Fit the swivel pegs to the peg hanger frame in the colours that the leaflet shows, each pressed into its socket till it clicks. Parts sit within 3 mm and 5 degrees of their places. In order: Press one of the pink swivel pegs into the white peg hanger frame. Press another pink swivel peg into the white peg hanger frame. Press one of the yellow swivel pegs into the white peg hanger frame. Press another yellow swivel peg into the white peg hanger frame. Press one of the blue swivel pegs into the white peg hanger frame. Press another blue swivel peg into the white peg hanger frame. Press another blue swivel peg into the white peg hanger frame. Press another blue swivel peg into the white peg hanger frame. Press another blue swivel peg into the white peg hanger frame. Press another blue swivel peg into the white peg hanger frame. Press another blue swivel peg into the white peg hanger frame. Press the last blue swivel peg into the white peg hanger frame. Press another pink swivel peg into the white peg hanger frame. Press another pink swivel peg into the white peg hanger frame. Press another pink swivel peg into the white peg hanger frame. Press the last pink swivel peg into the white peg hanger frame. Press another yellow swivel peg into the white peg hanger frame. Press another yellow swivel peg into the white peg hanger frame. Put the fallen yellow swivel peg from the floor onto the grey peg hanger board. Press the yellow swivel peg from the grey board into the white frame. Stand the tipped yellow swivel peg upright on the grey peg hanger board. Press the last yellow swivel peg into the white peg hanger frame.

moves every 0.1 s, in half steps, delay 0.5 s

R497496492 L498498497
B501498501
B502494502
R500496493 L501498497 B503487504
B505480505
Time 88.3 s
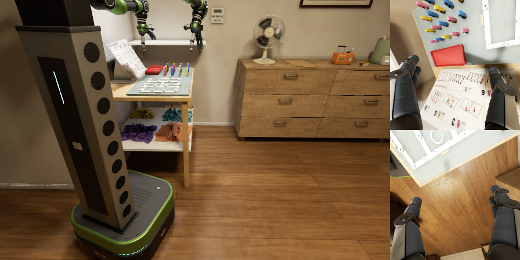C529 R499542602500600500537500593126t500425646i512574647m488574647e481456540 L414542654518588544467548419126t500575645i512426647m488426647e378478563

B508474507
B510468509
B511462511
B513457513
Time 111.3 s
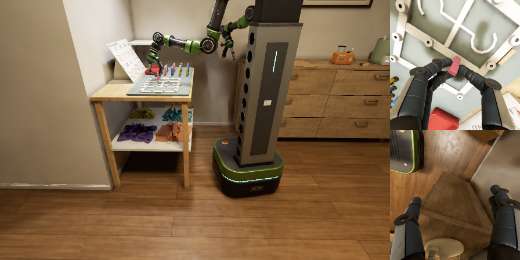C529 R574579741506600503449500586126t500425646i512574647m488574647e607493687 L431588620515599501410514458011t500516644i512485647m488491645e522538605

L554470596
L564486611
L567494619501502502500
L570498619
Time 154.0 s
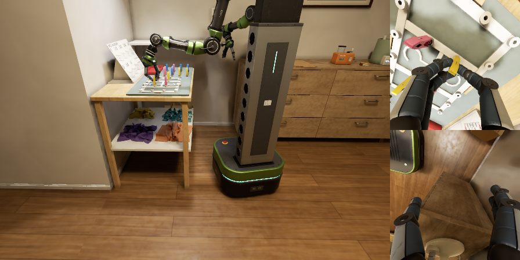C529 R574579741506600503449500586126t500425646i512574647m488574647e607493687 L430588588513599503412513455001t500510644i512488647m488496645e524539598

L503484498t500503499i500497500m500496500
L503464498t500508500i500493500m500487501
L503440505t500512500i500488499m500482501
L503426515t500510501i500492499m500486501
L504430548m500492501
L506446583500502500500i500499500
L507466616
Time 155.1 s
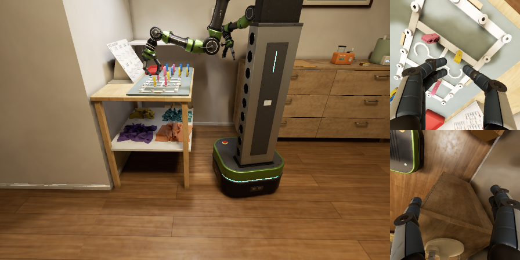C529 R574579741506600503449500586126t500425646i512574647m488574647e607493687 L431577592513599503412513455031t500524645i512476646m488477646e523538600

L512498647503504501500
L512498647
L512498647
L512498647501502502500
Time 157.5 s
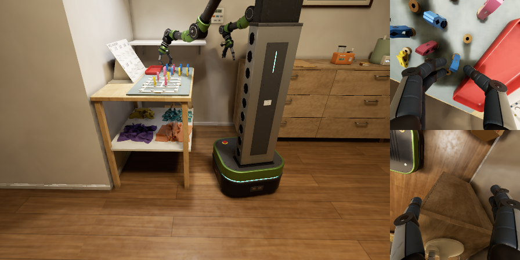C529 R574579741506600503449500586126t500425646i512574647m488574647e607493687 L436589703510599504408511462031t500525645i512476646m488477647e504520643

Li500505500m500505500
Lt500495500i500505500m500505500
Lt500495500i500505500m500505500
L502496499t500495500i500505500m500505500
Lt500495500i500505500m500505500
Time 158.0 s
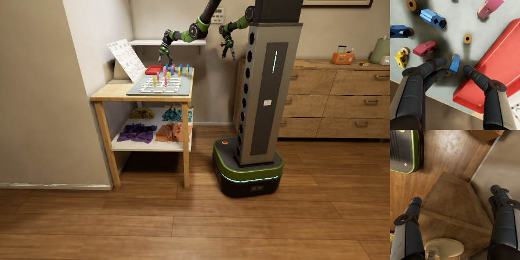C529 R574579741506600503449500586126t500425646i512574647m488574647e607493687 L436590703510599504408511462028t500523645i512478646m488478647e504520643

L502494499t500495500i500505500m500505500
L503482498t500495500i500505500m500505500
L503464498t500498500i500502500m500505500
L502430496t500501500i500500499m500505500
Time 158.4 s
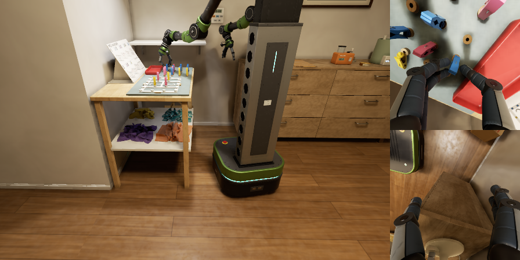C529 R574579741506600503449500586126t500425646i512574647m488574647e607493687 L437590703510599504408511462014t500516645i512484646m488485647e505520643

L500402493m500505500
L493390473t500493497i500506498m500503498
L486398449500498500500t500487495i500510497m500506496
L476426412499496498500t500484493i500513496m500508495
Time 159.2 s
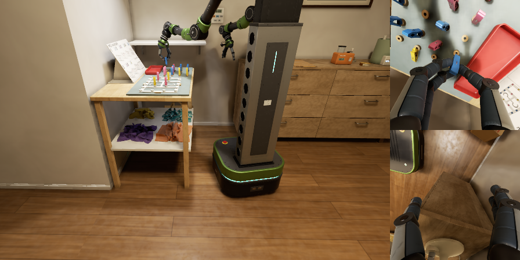C529 R574579742506600503449500586126t500425646i512574647m488574647e607493687 L435572700510599504408511462002t500510645i512487647m488495645e505522640

L457498357497494499500
L457498357
L457498357499496498500
L457498357499496498500
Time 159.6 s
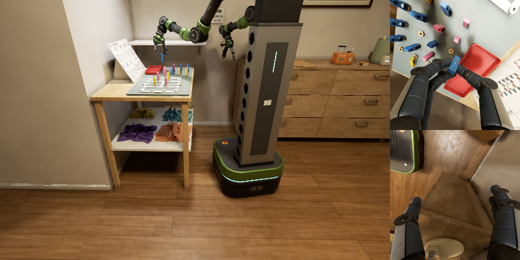C529 R574579741506600503449500586126t500425646i512574647m488574647e607493687 L430566683511599504409512460000t500509644i512487647m488496644e505525633

L458502359497494499500
L461518369
L468540386497496499500
L479564420
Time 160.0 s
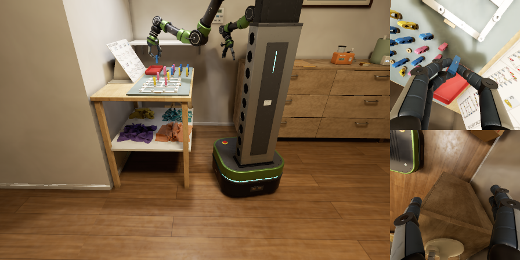C529 R574579741506600503449500586126t500425646i512574647m488574647e607493687 L422566656512599504410512457001t500509644i512487647m488496645e505530621

L488578450t500492497i500514495m500502500
L496572476i500514494
L500552490t500490496i500515494m500503499
L502528496t500491496i500513494m500502499
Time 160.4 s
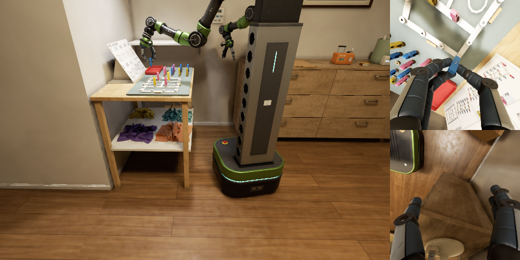C529 R574579741506600503449500586126t500425646i512574647m488574647e607493687 L415569635512599503412512455001t500509644i512487647m488496645e503531613

L503512498
Lt500492497m500501500
hold
L502498499
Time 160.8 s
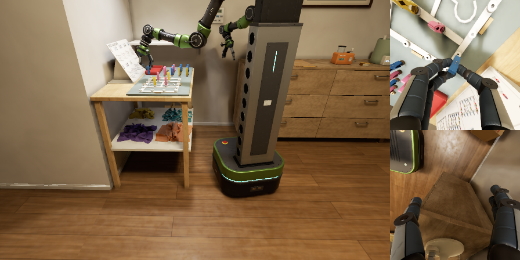C529 R574579741506600503449500586126t500425646i512574647m488574647e607493687 L413580629513599503412513454001t500510645i512488647m488496645e504531611

hold
hold
hold
L500496500
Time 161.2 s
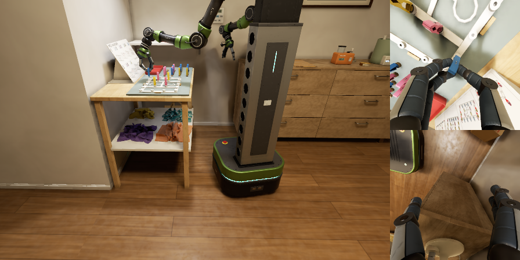C529 R574579741506600503449500586126t500425646i512574647m488574647e607493687 L413583628513599502412512454001t500510645i512488647m488496645e505531611

hold
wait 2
L502508499504502502500
L502518499508504504500
L502524496
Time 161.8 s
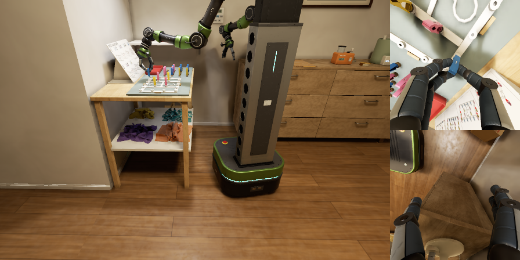C529 R574579741506600503449500586126t500425646i512574647m488574647e607493687 L413583629512599502412512454001t500510645i512488646m488496645e504531611

L502524496
L501526497
L502528499
L504524499i500514494
Lt500490496i500515494m500502499
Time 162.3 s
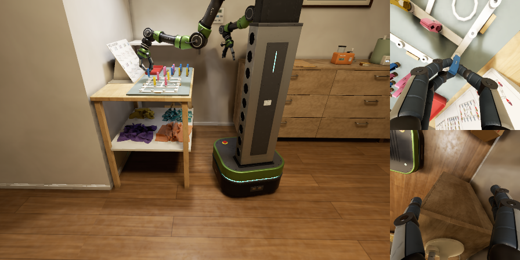C529 R574579741506600503449500586126t500425646i512574647m488574647e607493687 L413585629511599505411512456001t500510645i512488646m488496645e506532610

Lt500489495i500516493m500503499
Lt500488495i500517493
hold
Li500516493
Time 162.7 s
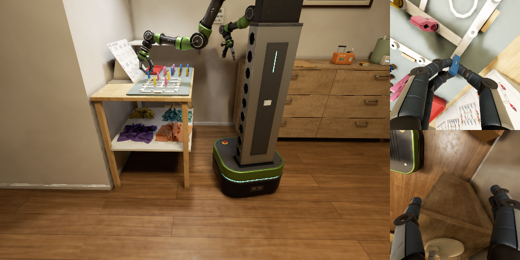C529 R574579741506600503449500586126t500425646i512574647m488574647e607493687 L412587629510599506411512456001t500510645i512488646m488496645e506532610

L503508498t500494498i500508497m500502499
L503506498t500501500i500501500m500500499
L503502498t500502500i500499500m500498500
L503498498t500503500i500498500m500497500
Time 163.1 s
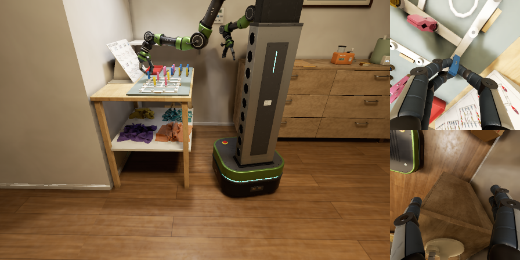C529 R574579741506600503449500586126t500425646i512574647m488574647e607493687 L412589629510599506411512456000t500509644i512488646m488496645e506532610

L503488498t500503500i500497500m500496501
L503470498t500508500i500492500m500487501
L506450501t500512501i500487500m500484501
L509430506i500491501m500486501
L521426524500502500500i500497501
L542436554t500503500i500501500
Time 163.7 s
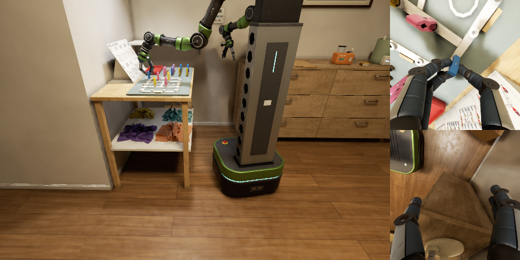C529 R574579741506600503449500586126t500425646i512574647m488574647e607493687 L412589629511599505411512456005t500512644i512485646m488494645e506532610

L564456582
L579476604500502500500m500499500
L585488614500504500500
L589496618
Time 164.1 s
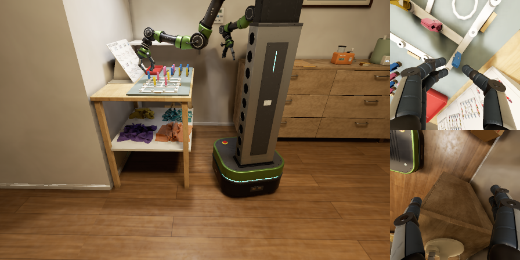C529 R574579741506600503449500586126t500425646i512574647m488574647e607493687 L414579630510599506411512456030t500523645i512474647m488478646e506532610

L592498619500504500500
L592498619
L592498619500504500500
L592498619
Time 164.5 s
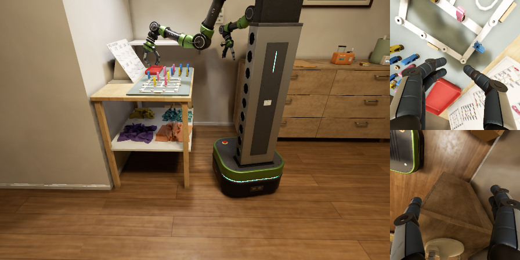C529 R574579741506600503449500586126t500425646i512574647m488574647e607493687 L425574645510599505410511458032t500525645i512476646m488477647e512534614

L592498619
L590498620500502500500
L590498620500504500500
L589502618
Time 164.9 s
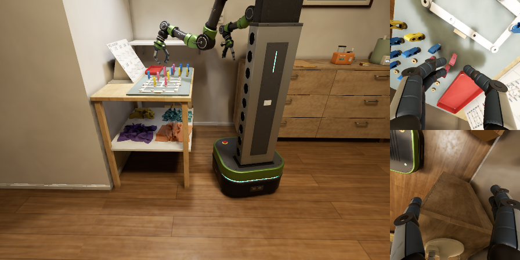C529 R574579741506600503449500586126t500425646i512574647m488574647e607493687 L437574663510599504409511459032t500525645i512476646m488476647e516535617

L583512606
L568532584502502499500
L547550558
L527566532
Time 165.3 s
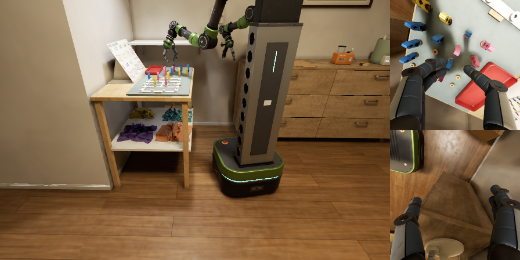C529 R574579741506600503449500586126t500425646i512574647m488574647e607493687 L452574683509599504409510460032t500525645i512476646m488476647e520534624

L514566513
L505552504
L502534499
L501518497
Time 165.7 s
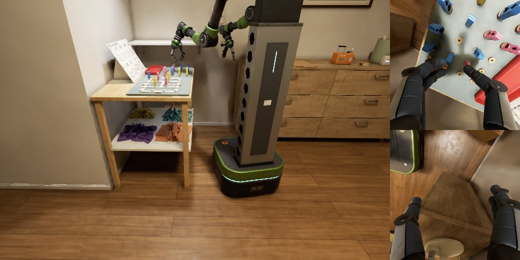C529 R574579742506600503449500586126t500425646i512574647m488574647e607493687 L465579701510599503408510462032t500525645i512476646m488476647e522532633

hold
hold
hold
L502498499
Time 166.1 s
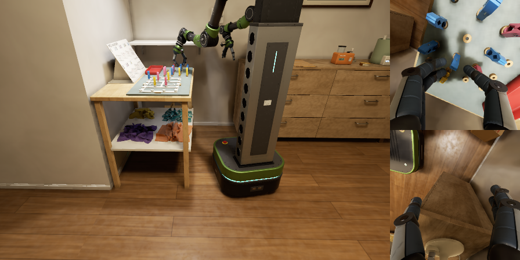C529 R574579741506600503449500586126t500425646i512574647m488574647e607493687 L466588703510599504408511462032t500525645i512476646m488476647e523532633

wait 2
Lt500495500i500504500m500505500
L504498499
Li500504500m500505500
Lt500496500i500504500m500505500
Lt500496500i500504500m500505500
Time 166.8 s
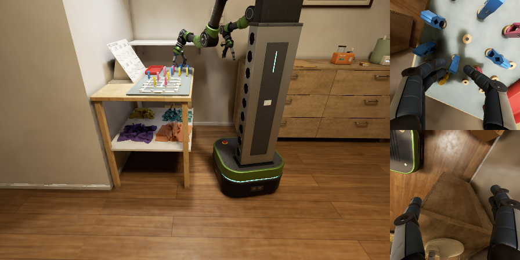C529 R574579741506600503449500586126t500425646i512574647m488574647e607493687 L466589703510599504408511462032t500525645i512476646m488476647e523532633

Lt500496500i500504500m500505500
Lt500496500i500504500m500505500
L502494499t500496500i500504500m500505500
L502484499t500496500i500504500m500505500
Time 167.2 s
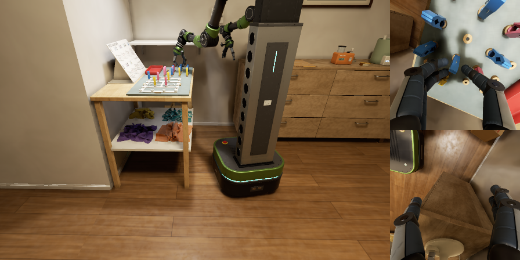C529 R574579741506600503449500586126t500425646i512574647m488574647e607493687 L467589703510599504408511462021t500520645i512480646m488482647e523532633

L502468499t500496500i500504500m500505500
L502438499t500496500i500505500m500505500
L501410494t500501500i500499500m500505500
L492394481t500495498i500504498m500503498
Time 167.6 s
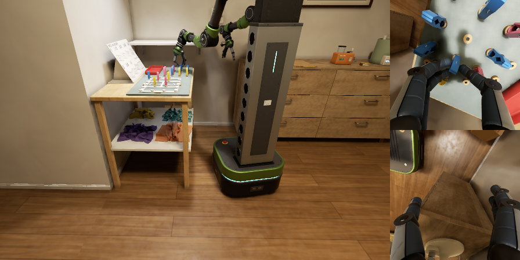C529 R574579741506600503449500586126t500425646i512574647m488574647e607493687 L467589703510599504408511462013t500515645i512485646m488487647e523532633

L481398462t500490495i500509496m500506496
L463422433499498498500t500485493i500512495m500508495
L449448409t500488494i500512495
L438474392i500513495
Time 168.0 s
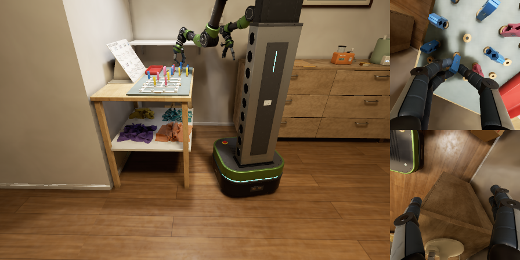C529 R574579741506600503449500586126t500425646i512574647m488574647e607493687 L467583703510599504408511462005t500512646i512487647m488493647e523532633

L434488383497498499500t500491496i500512495m500503499
L432496380497496499500t500493497i500511496m500501500
L432498377t500494498
L430498378500496500500
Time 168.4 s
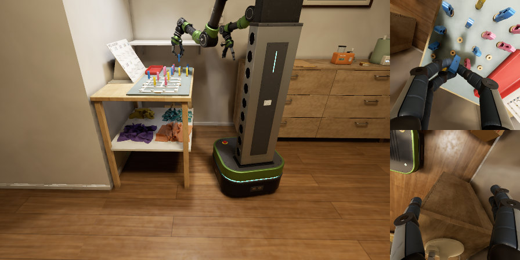C529 R574579741506600503449500586126t500425646i512574647m488574647e607493687 L461567694510599504408511462000t500509644i512487646m488497644e521532630

L430498378
L430498378500498500500
L430498378498496501500
L430498378
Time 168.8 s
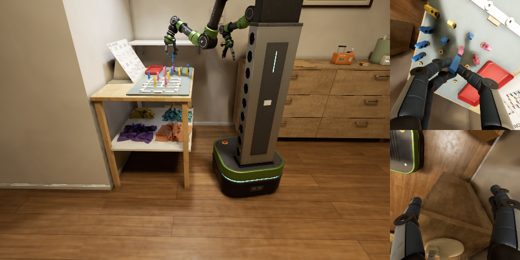C529 R574579741506600503449500586126t500425646i512574647m488574647e607493687 L450566675511599504409512460000t500509644i512487646m488497644e519535622

L430498378498496501500
L430498378t500491496i500512495m500502499
L430498378497498499500t500492497i500511496m500501500
L430500378499498498500
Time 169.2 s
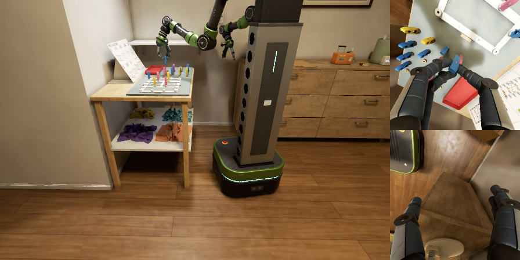C529 R574579741506600503449500586126t500425646i512574647m488574647e607493687 L438566655511599504410512459000t500510644i512487646m488497644e517535616

L432504380500496500500t500493497
L440524391
L450546410498498501500t500492496i500512495m500503499
L467566438498498501500t500490495i500514494m500504498
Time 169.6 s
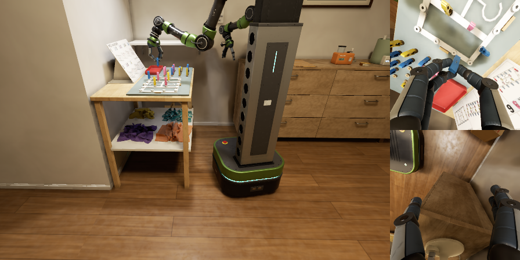C529 R574579741506600503449500586126t500425646i512574647m488574647e607493687 L426566635512599504411512457000t500510644i512487646m488497644e513535611

L482574464t500489495i500515494
L493566483m500504498
L501548494
L503526498t500491496i500513494m500502499
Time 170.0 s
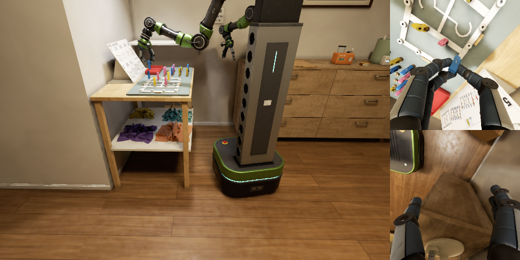C529 R574579741506600503449500586126t500425646i512574647m488574647e607493687 L415570617512599504411513456000t500509644i512487647m488497645e507533606

Lt500494498i500512495m500500501
hold
Lm500501499
Lt500493497m500501499
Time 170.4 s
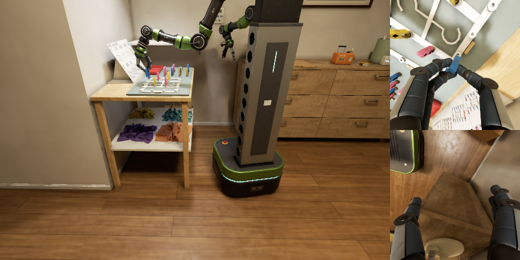C529 R574579741506600503449500586126t500425646i512574647m488574647e607493687 L413581613512599504412513455000t500509644i512487646m488498644e507533605

hold
L499502498
L499508498501502497500
L496514498502502496500
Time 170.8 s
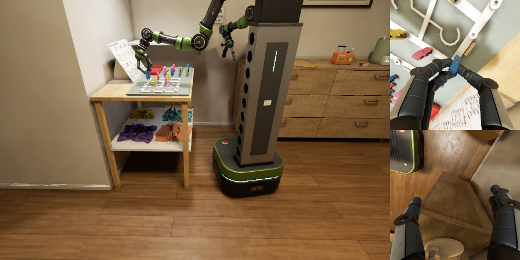C529 R574579741506600503449500586126t500425646i512574647m488574647e607493687 L413583613512599504412512455000t500510645i512487646m488497645e507533605

L499518498
L501522497
L503528498
L503526498
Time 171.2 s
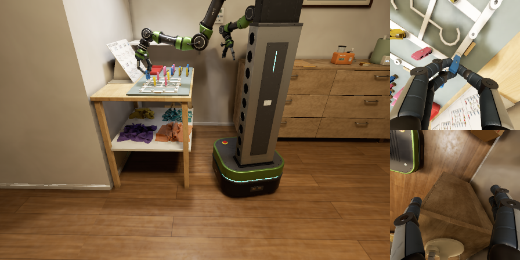C529 R574579741506600503449500586126t500425646i512574647m488574647e607493687 L413583613512599504412512455000t500510644i512487646m488497645e507533605

Lt500492497i500513495
Lt500490496i500514494m500502499
Lt500489495i500515494m500503499
L504510499
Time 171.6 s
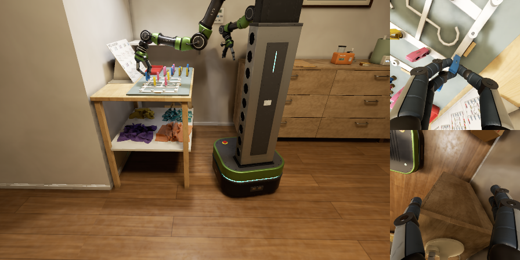C529 R574579741506600503449500586126t500425646i512574647m488574647e607493687 L412586613514599504411514456000t500510644i512488646m488497645e506533605

hold
Lt500492497i500512495m500502499
L504506499t500498499i500504499m500501500
L503504498t500501500i500499500m500499500
L503500498t500502500i500498500m500498500
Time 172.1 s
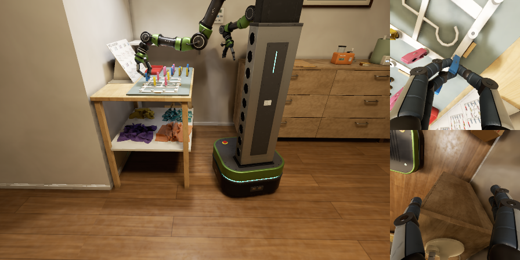C529 R574579741506600503449500586126t500425646i512574647m488574647e607493687 L412588612514599504411514456000t500509644i512487646m488498644e506532605

L503496498t500503500i500497500m500496500
L503482498t500504500i500497500m500495500
L504464499t500513501i500489500m500482501
L508442504m500481502
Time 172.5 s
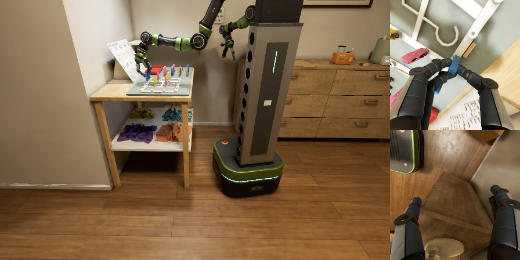C529 R574579741506600503449500586126t500425646i512574647m488574647e607493687 L412588613514599504411514456000t500509644i512486646m488497645e505532605

L514428513t500509501i500495500m500486502
L533432538
L554446565500502500500
L575468592
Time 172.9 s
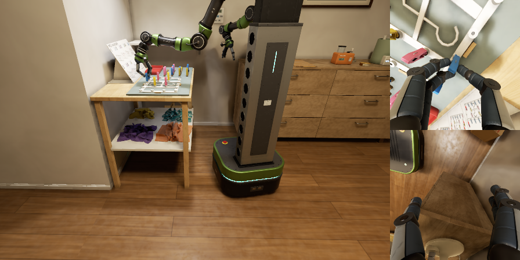C529 R574579741506600503449500586126t500425646i512574647m488574647e607493687 L412587612514599504411514456008t500513644i512483646m488493644e506533605

L585484606501502502500
L590492613501504502500
L593496613
L593498613
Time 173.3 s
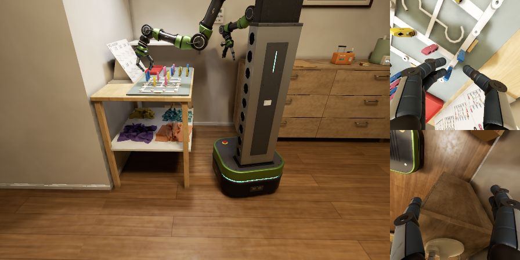C529 R574579741506600503449500586126t500425646i512574647m488574647e607493687 L416576618513599504411514456031t500524645i512476646m488477646e508533606

L593498613500502500500
L592498616501502502500
L592498616501504502500
L594498615
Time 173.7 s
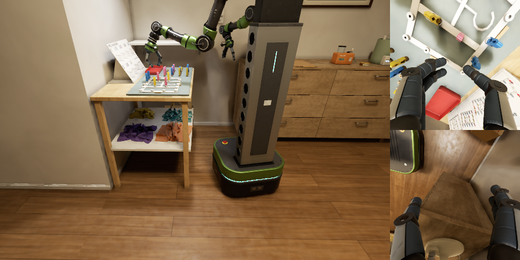C529 R574579741506600503449500586126t500425646i512574647m488574647e607493687 L430574636512599504410513458031t500524645i512476646m488477646e518536610

L593498613
L593498613500502500500
L593498613
L594498615501504502500
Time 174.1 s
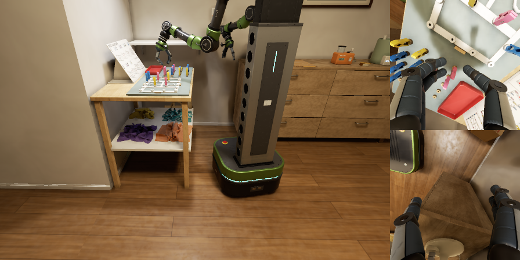C529 R574579741506600503449500586126t500425646i512574647m488574647e607493687 L443574653511599504410512458031t500524645i512476646m488477646e523537612

L594500615
L590502613503504501500
L587506608
L574524590
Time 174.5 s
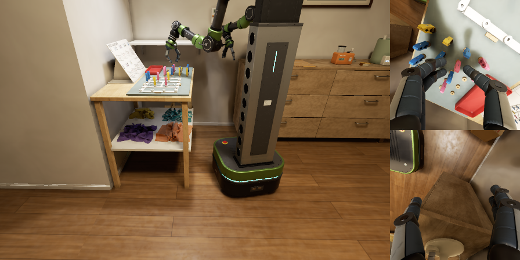C529 R574579741506600503449500586126t500425646i512574647m488574647e607493687 L458574672511599503409511460031t500524645i512476646m488477646e526538616

L557542568500502500500
L534560539
L517568517
L508558504
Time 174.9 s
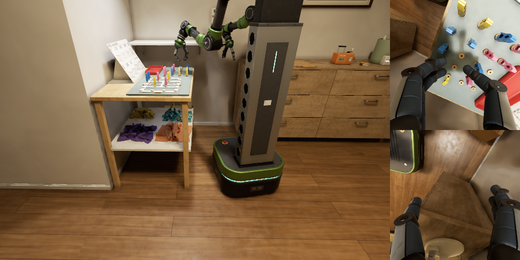C529 R574579741506600503449500586126t500425646i512574647m488574647e607493687 L473574691510599504408510462031t500524645i512476646m488477646e528536623

L504544499
L503524498
L503512498
L502504499
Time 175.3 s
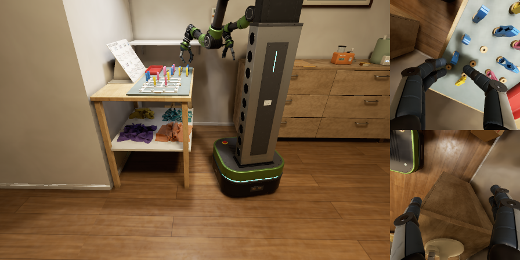C529 R574579741506600503449500586126t500425646i512574647m488574647e607493687 L481583702510599503408510462031t500524645i512476646m488477646e529535629

hold
hold
hold
Lt500496500i500504500m500505500
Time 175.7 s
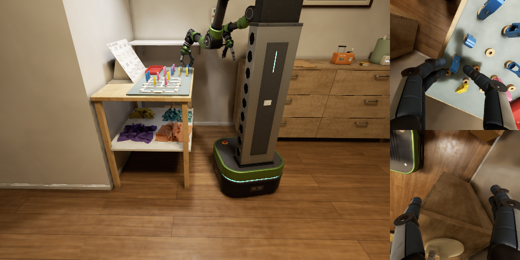C529 R574579741506600503449500586126t500425646i512574647m488574647e607493687 L482589702510599503408510462031t500524645i512476646m488477646e530535629

hold
Li500504500m500505500
Lt500496500i500504500m500505500
Lt500496500i500504500m500505500
Li500504500m500505500
